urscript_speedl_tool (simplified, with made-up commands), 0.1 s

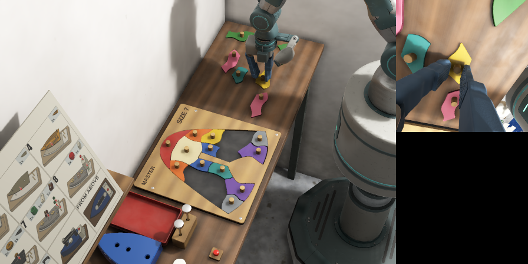R 161 1306 1277, 5 100 -1, 95 -5 -32, 22. Camera 1336, -4 78 63, 100 5 0

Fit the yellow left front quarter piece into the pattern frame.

speedl(in_tool([0.001, -0.002, 0.022, 0.00, 0.00, 0.00]), a=5)
rq_move(193)
